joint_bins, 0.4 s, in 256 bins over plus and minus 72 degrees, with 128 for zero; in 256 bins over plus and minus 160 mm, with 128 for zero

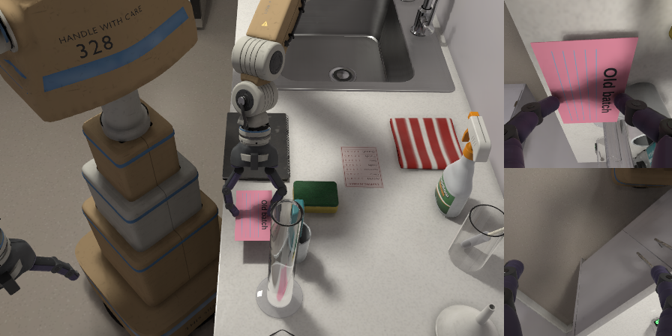R joints 130 1 135 77 54 48 103, 455 -428 1107, 0 0 -100, 0 100 0, 126, tips 0 -74 146, 0 74 147. L joints 98 4 -113 81 -45 -5 34, 495 -3 970, 33 -33 -88, 70 71 0, 55, tips 0 35 146, 0 -37 147. Torso joints 566. Camera 913 -405 1805, -46 44 -77, 69 72 0

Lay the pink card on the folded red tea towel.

128 128 128 128 128 128 128 255 128 128 128 128 128 128 135 156 127 172 121 108 150 82 128 128 128 128 128 128 129
